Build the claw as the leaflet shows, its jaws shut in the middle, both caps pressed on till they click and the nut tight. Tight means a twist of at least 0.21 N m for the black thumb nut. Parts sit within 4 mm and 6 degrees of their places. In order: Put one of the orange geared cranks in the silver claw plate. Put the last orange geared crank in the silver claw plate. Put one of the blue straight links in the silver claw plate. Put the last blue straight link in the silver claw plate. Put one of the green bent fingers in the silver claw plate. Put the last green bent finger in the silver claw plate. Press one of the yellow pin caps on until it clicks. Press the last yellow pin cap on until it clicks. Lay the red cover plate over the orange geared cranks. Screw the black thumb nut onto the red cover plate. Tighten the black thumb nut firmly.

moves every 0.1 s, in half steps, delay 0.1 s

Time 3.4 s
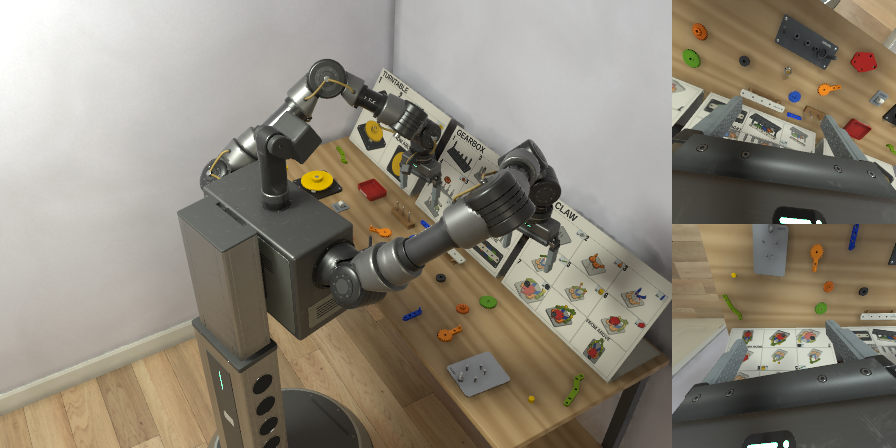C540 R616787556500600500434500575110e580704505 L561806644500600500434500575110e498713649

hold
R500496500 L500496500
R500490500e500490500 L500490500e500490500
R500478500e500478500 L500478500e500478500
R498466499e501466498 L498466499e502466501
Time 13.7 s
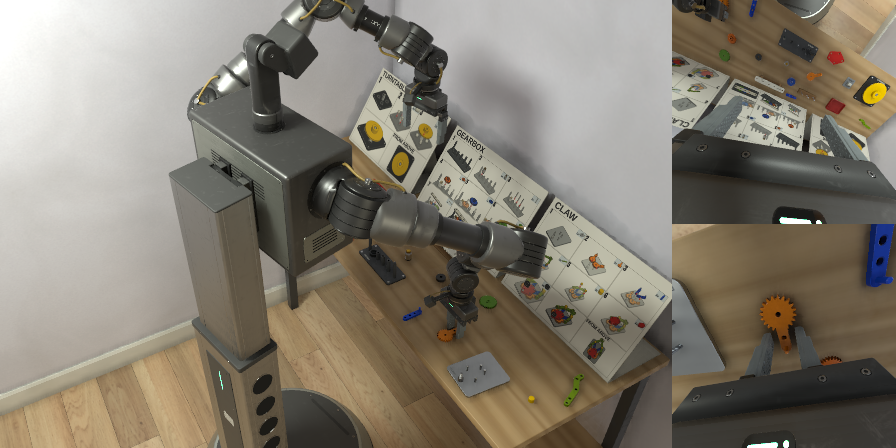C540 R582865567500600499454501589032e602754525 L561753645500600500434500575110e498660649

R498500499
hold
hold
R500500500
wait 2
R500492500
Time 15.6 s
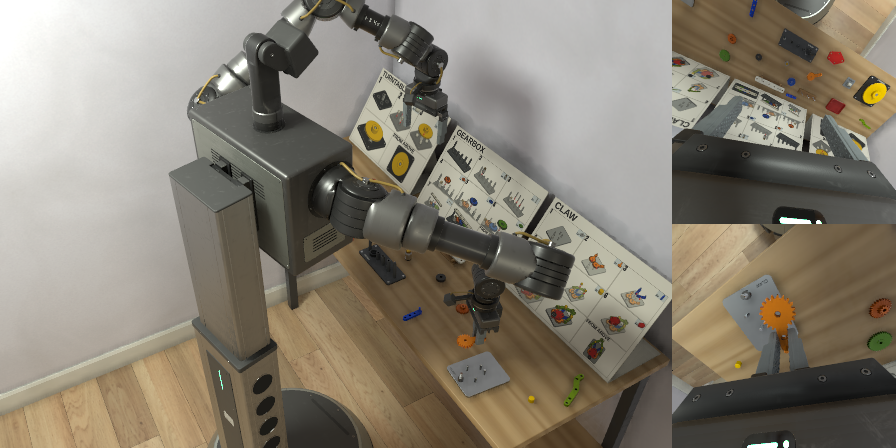C540 R592844538500600500487500599013e603736494 L561753644500600500434500575110e498660649

R529542421500528500500e476502444
R519542448499520497500
R511538471499512497500
R503526488
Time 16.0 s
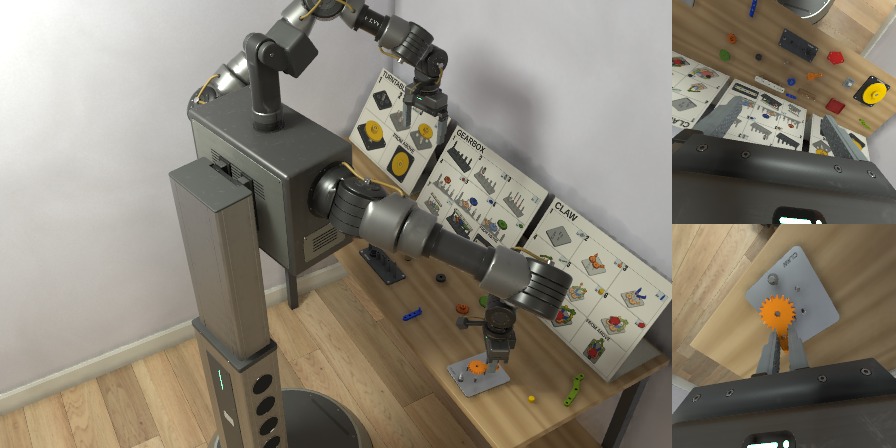C540 R597852524500600499505501600013e598737481 L561753644500600500434500575110e498660650

R499514497
hold
hold
R500500500
hold
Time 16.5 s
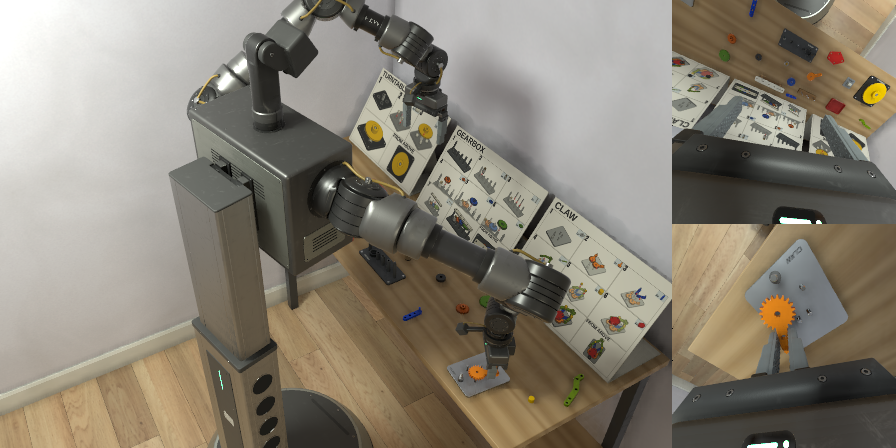C540 R597854523501600499506501600013e598739482 L561753644500600500434500575110e498660650

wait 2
R499510502
R497520501
R497522501
R498518499
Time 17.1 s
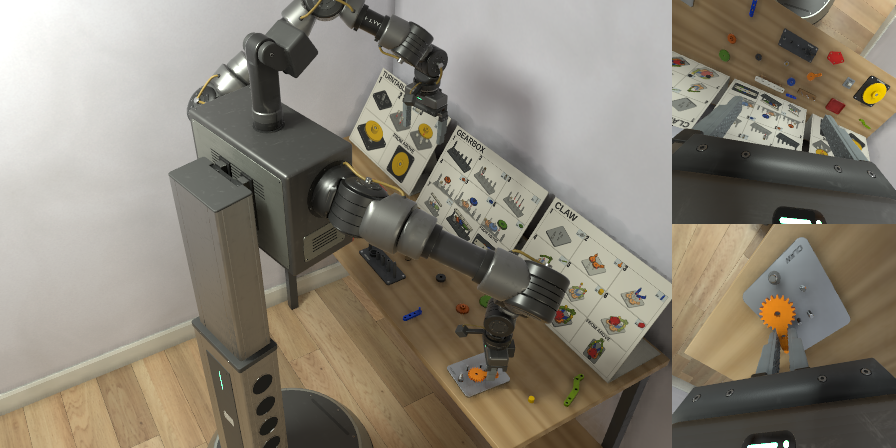C540 R597857523501600499506501600013e598740483 L561753644500600500434500575110e498660649

R502510501
R500504500
hold
hold
hold
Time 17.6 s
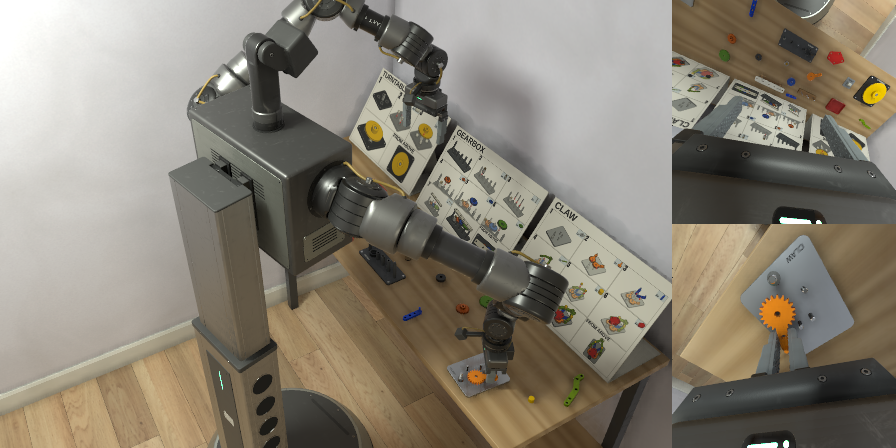C540 R597859523501600499506501600013e598741483 L561753644500600500434500575110e498660649

R498502499
R498504499500502500500
R498506499
R498510499
R498514499
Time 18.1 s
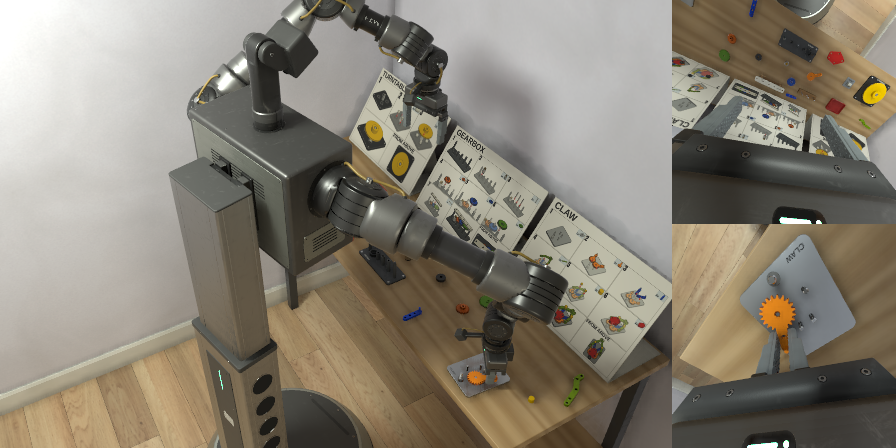C540 R597860523500600499506501600013e598742484 L561753645500600500434500575110e498660650

R498514499
R500510500500500500514
R500504500500500500507
hold
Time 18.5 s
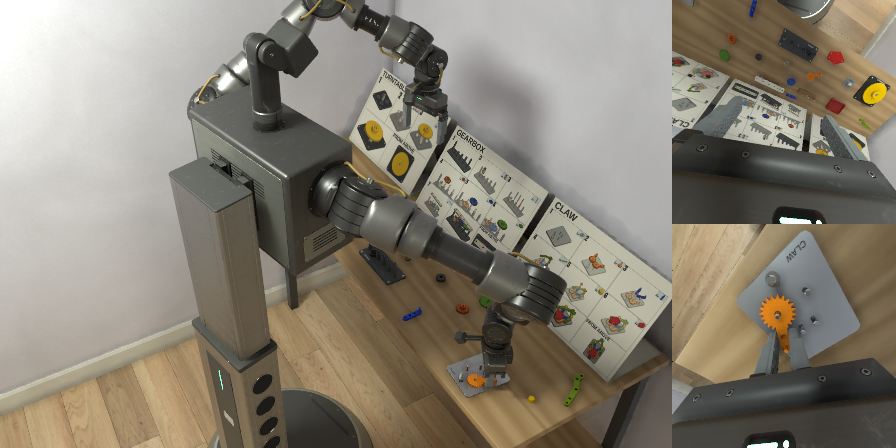C540 R597862523500600499506501600015e598743485 L561753645500600500434500575110e498660650

R499500502
hold
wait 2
R500490500
R499480502
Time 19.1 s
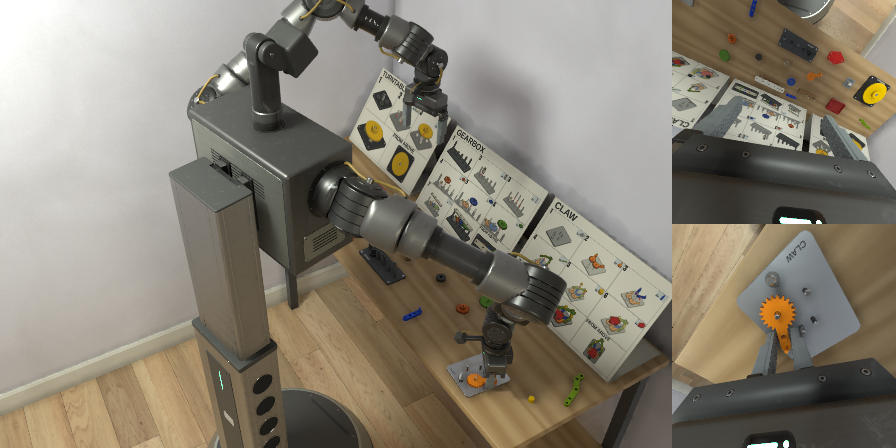C540 R597862523500600499506501600020e598744485 L561753645500600500434500575110e498660649

R499462502500498500500
R497448505500496500500
R488436519500484500500e505464492
R476434537500470500500
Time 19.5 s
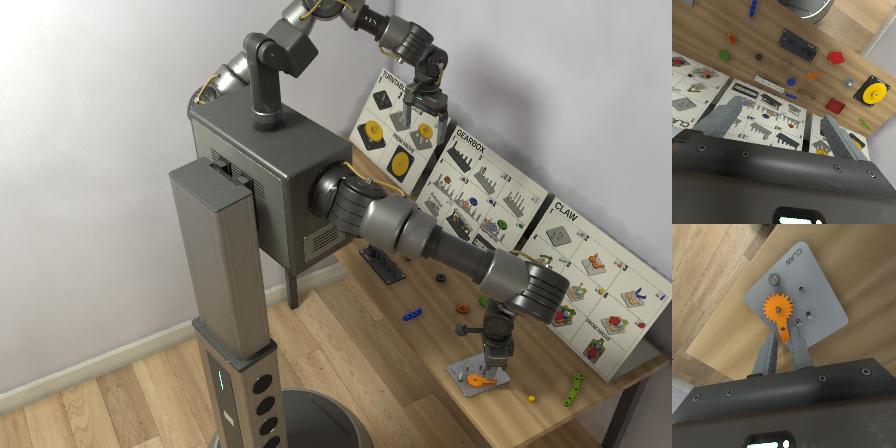C540 R596854524500600500504500600020e598740482 L561753644500600500434500575110e498660649

R462444566499450502500
R448460588499434502500
R440476609499420502500e534514607
R434488617500412500500e534520633
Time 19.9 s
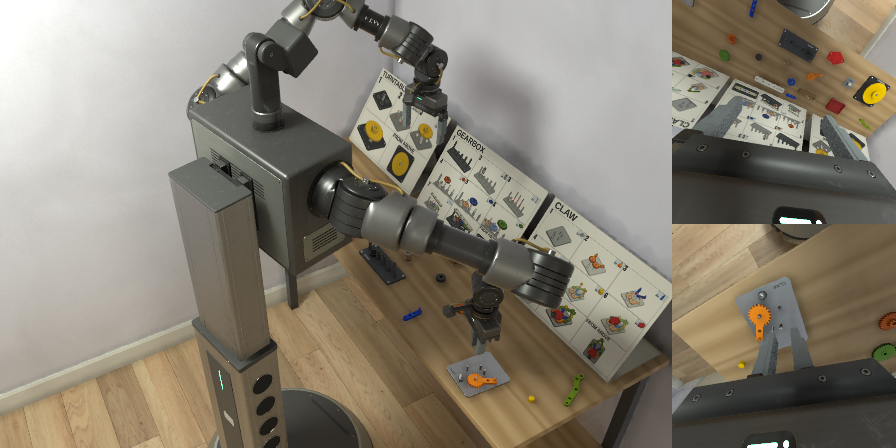C540 R590844535500600500474500597020e601736488 L561753644500600500434500575110e498660650

R432496618500410500500e523524645
R428500616500408500500e512524652
R435498606500418500500
R446500589500430500500
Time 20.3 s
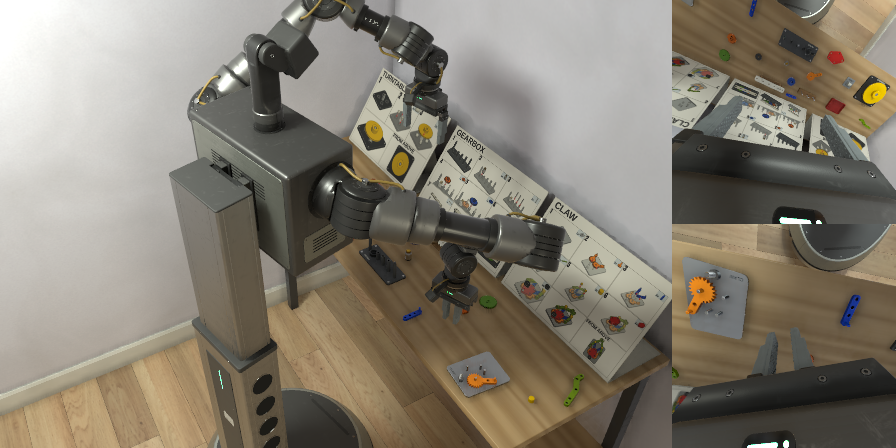C540 R576843559500600500422500562020e606741516 L561753645500600500434500575110e498660649

R462498563499450502500
R475500543499466502500
R487500520500484500500
hold
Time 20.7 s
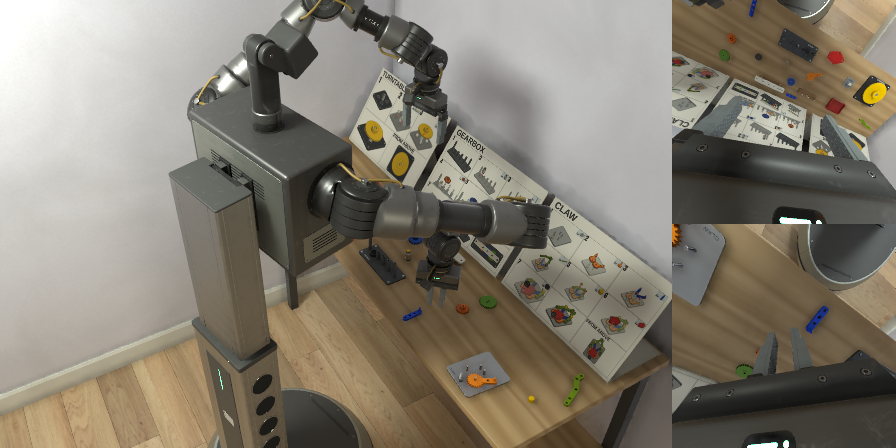C540 R567843574500600499403500526020e605743535 L561753645500600500434500575110e498660649

hold
hold
hold
B500500502
B500500509
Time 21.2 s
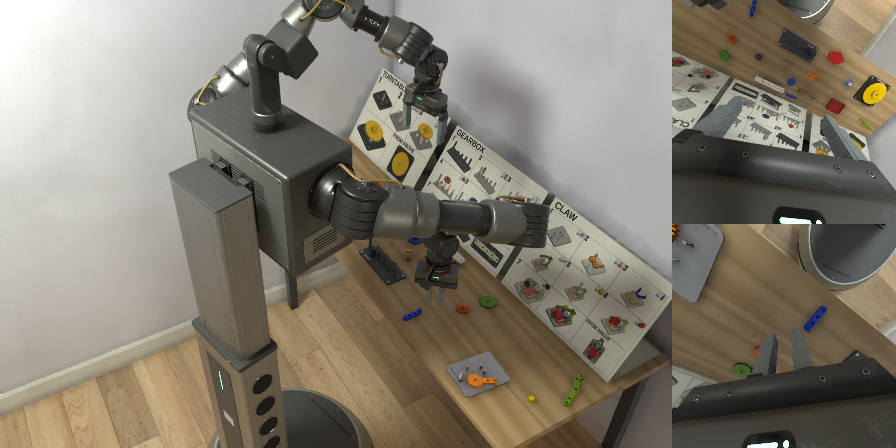C540 R567843574500600500403500525020e604743537 L561753644500600500434500575110e498661649

B500500520
B500500531
L497500505 B500500540
R498498503 B500500548
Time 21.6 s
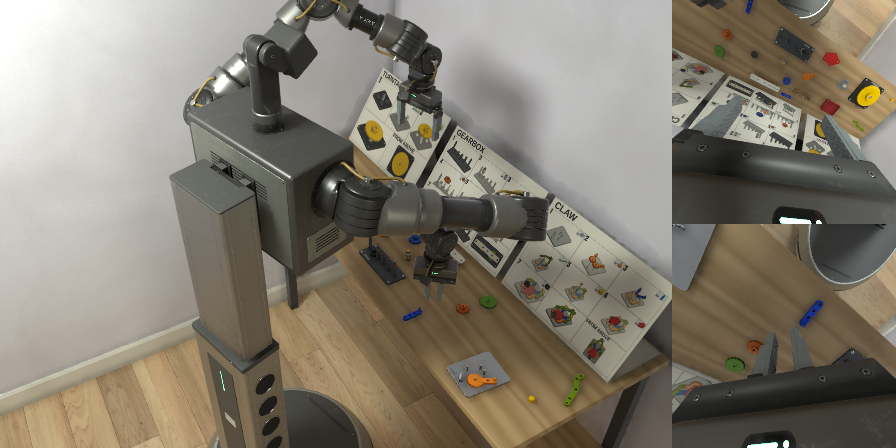C540 R566843580500600500402500520020e605743544 L557753650500600500430500571110e493661651

R498500503500498500500 L496500502 B500500556
R499500502 B500500563
L497498501 B500500568
B500500573
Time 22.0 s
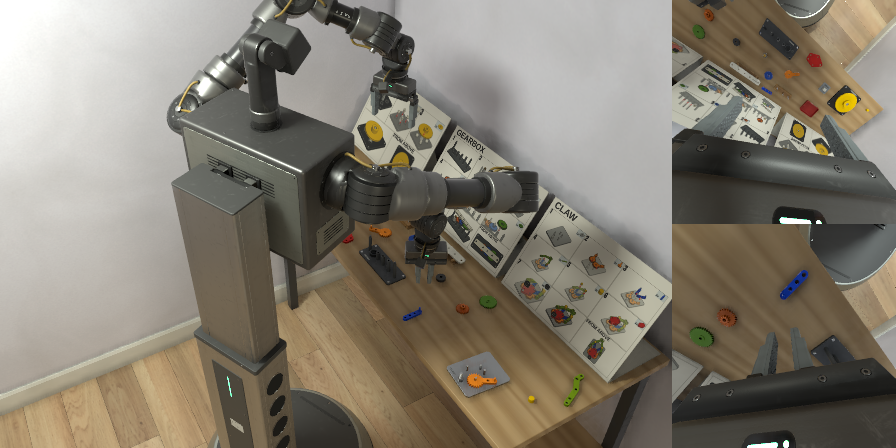C540 R561843598500600500400500503020e605743569 L539753665500600500419500559110e476660656

R499498502 B500500577
B500500579
B500500580
L498500499 B500500579
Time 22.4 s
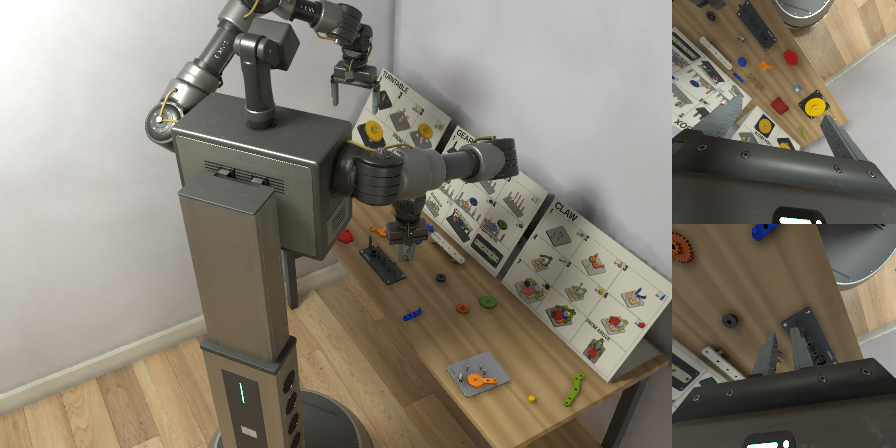C540 R549843621500600500402500480020e599743603 L513753681500600500408500539110e453660657

B500500576
B500500571
B500500567
R501500498 B500500562
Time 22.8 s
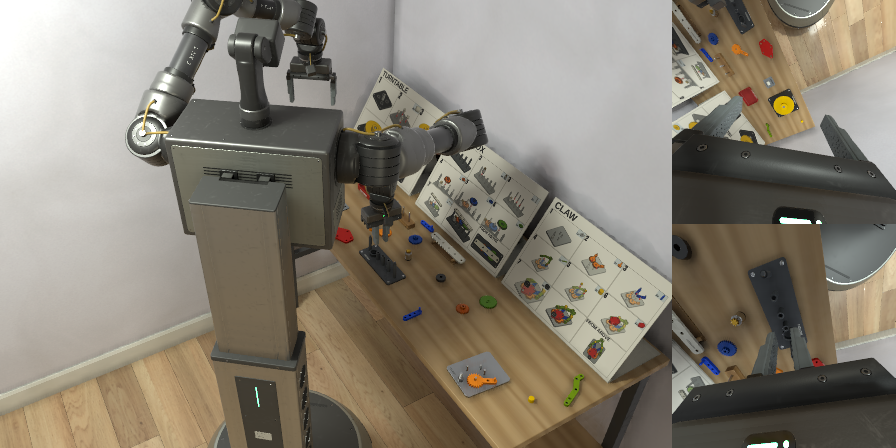C540 R532843640500600500409500458020e585743634 L482753691500600500401500516110e430660654

B500500555
B500500546
R501500498 L503500499 B500500537
B500500527
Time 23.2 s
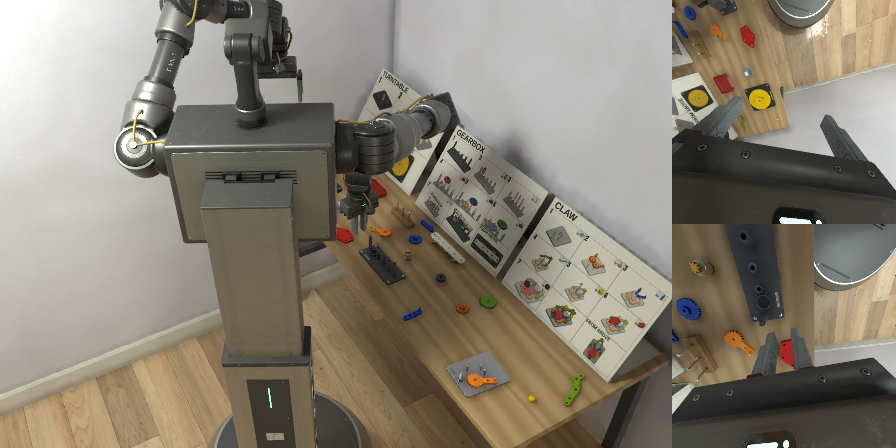C540 R517843651500600500418500443020e570743655 L459753693500600500400500499110e414660648

B500500518
R504500498500502500500 L506498499 B501500508
B507500501
B518500499
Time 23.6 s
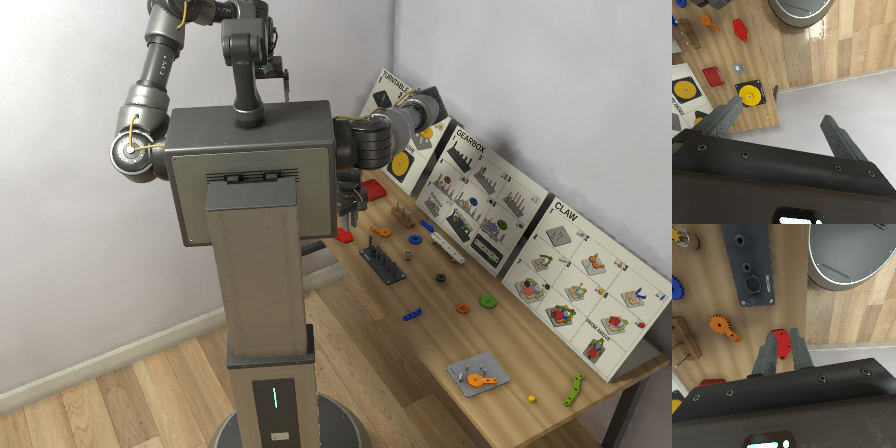C540 R511843654500600500421500438020e564743661 L452753693500600500400500493110e410660645

B532500499
B544500500
B552500500
B557500500
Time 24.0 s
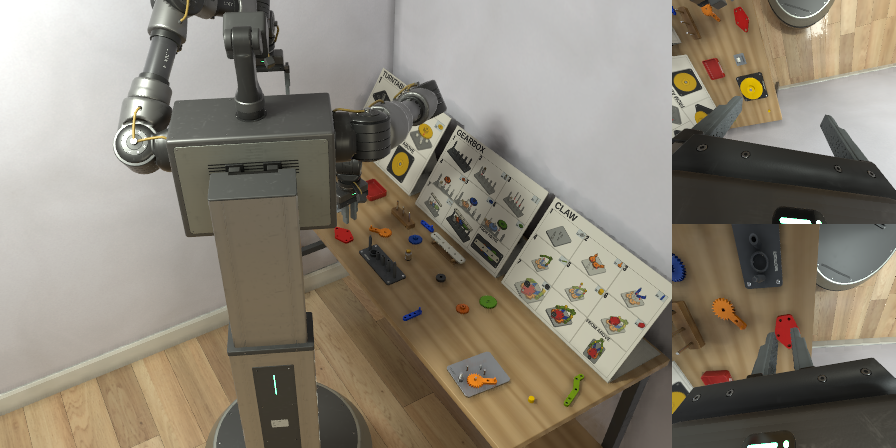C540 R511842666500600500421501439020e563743674 L452752704500600501400500493110e409660658

B558500500
L500498496 B555500500
B547500500
B537500500
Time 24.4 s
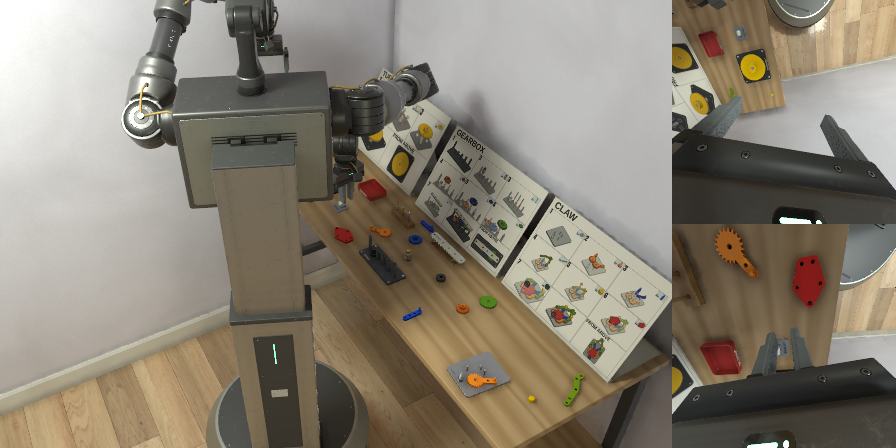C540 R509843689500600500421500439020e562743699 L450753728500600500400500493110e407660683

B525500500
hold
B502500495
B499500487
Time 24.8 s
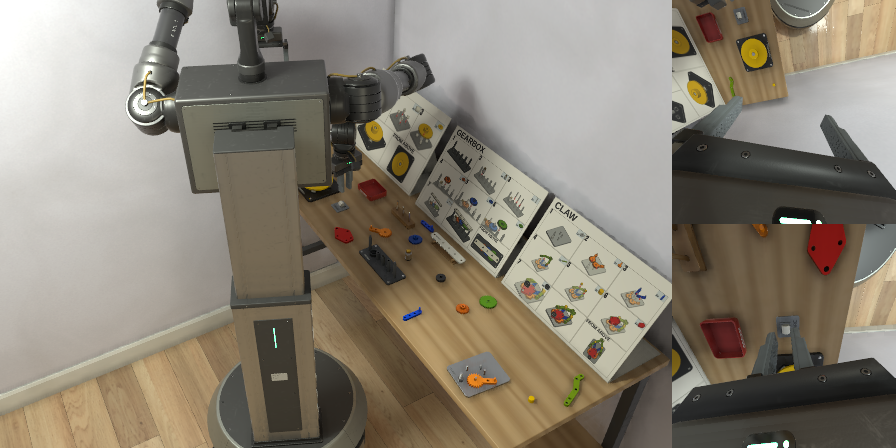C540 R508843704500600499421500439020e561743710 L449754743500600499400500493110e406661694

B500500476
L503502502 B500500466
B500500457
R503502502 B500500448
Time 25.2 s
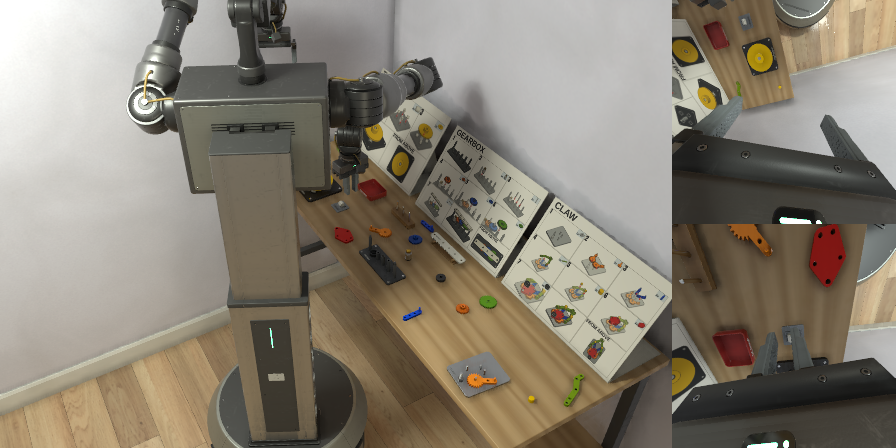C540 R514843699501600500417500444020e567743703 L457753741500600500400500500110e412660697

L503498495 B500500441
R502498494 B500500435
L502498497 B500500430
B500500425
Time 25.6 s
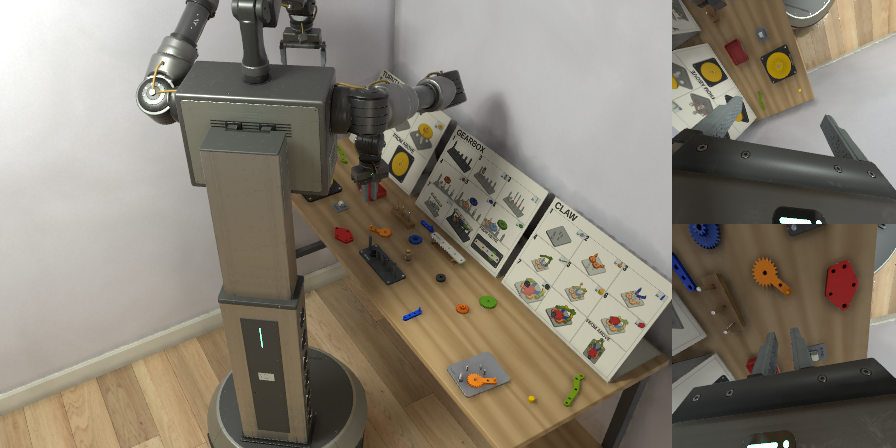C540 R528843690500600500410500457020e583743682 L478753740500600500401500515110e429661703

B500500423
B500500422
B500500420
B500500422
